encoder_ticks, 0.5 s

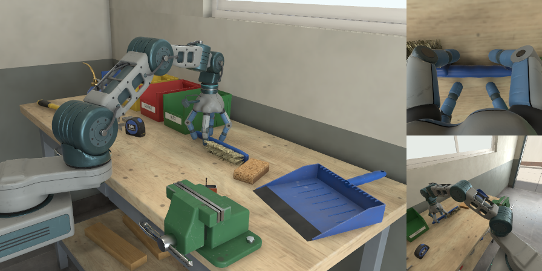R joints 20 -35 51 57 0 73 -26, 708 76 928, 0 0 -100, 76 65 0, 75, tips 0 -47 158, 47 0 157, 0 47 157, -47 0 157. Torso joints 590. Camera -111 -878 1404, 60 72 -35, 77 -63 2
2274,1650,2625,2691,2050,2878,1753,75,0,-47,158,47,0,157,0,47,157,-47,0,157,590

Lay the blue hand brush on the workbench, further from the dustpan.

2276,1647,2630,2699,2050,2865,1754,76,0,-48,158,47,0,157,0,47,157,-47,0,157,590
